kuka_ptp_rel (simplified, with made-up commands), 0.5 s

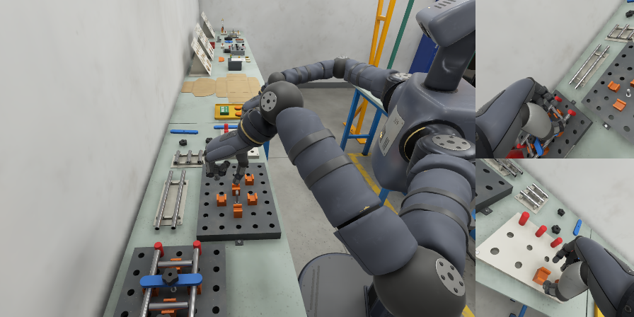R joints 87 59 -94 97 74 -49 23, 605 -269 950, 0 0 -100, 93 36 0, 24, tips 15 20 124, 15 74 125, 7 44 74, -10 40 66, -21 39 59. L joints 85 73 -57 114 77 -88 38, 502 345 1136, 0 0 -100, -100 0 0, 17, tips 15 -25 125, 15 -69 125, 7 -43 75, -10 -40 66, -22 -39 60. Torso joints 689. Base. Camera 345 775 1504, 24 -79 -57, -95 -30 1

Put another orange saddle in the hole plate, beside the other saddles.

R: PTP_REL {A1 -1.91, A2 -0.07, A3 -0.36, A4 -1.01, A5 -0.92, A6 2.05, A7 -0.39}
R: GRIP(24.1)
L: PTP_REL {A1 0.04, A2 -0.05, A3 0.00, A4 0.04, A5 -0.02, A6 -0.06, A7 0.06}
L: GRIP(16.3)
